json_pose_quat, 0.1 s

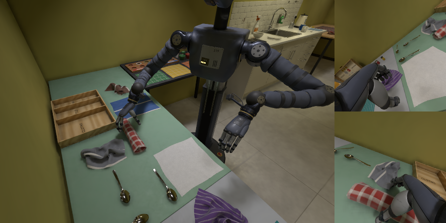R 555 -262 83, 16 33 -93, 91 -42 0, 96, tips 21 -10 124, 21 106 124, 4 107 126, -12 108 121, -29 106 101. L 481 251 188, 17 0 -99, -95 27 -16, 60, tips 15 -10 124, 21 -84 126, 4 -84 125, -12 -84 121, -27 -87 109. Base. Camera 1030 285 732, -67 -42 -61, -54 84 2
{"right": {"position": [0.555, -0.262, 0.083], "rotation": [0.100, -0.827, -0.530, -0.159], "gripper": 0.096, "thumb": [0.021, -0.010, 0.124], "index": [0.021, 0.106, 0.124], "middle": [0.004, 0.107, 0.126], "ring": [-0.012, 0.108, 0.121], "little": [-0.029, 0.106, 0.101]}, "left": {"position": [0.481, 0.251, 0.188], "rotation": [0.068, -0.602, 0.794, -0.053], "gripper": 0.060, "thumb": [0.015, -0.010, 0.124], "index": [0.021, -0.084, 0.126], "middle": [0.004, -0.084, 0.125], "ring": [-0.012, -0.084, 0.121], "little": [-0.027, -0.087, 0.109]}, "base": [0.000, 0.000, 0.000]}

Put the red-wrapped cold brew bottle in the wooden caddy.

{"right": {"position": [0.555, -0.263, 0.079], "gripper": 0.087, "thumb": [0.015, -0.002, 0.125], "index": [0.021, 0.096, 0.126], "middle": [0.004, 0.096, 0.126], "ring": [-0.012, 0.096, 0.121], "little": [-0.028, 0.097, 0.106]}, "left": {"thumb": [0.015, -0.009, 0.124], "middle": [0.004, -0.085, 0.125], "little": [-0.028, -0.087, 0.109]}}
